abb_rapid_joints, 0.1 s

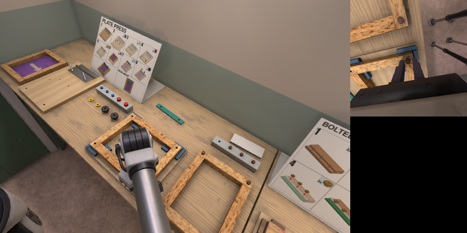R joints 85 101 -79 143 -75 88 -33, 521 -56 71, -1 0 -100, -100 -4 1, 21. Torso joints 596. Base. Camera 390 -248 644, 55 39 -74, 65 -76 8
MoveAbsJ [84.5,100.6,-79.3,142.9,-74.8,88.1,-33.3], vmax, fine, tool0;
g_MoveTo 20.6;
Set_torso [595.7];
Set_base [0.0,0.0,0.0];

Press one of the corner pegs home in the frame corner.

g_MoveTo 2.6;
Set_base [-0.2,0.0,0.0];
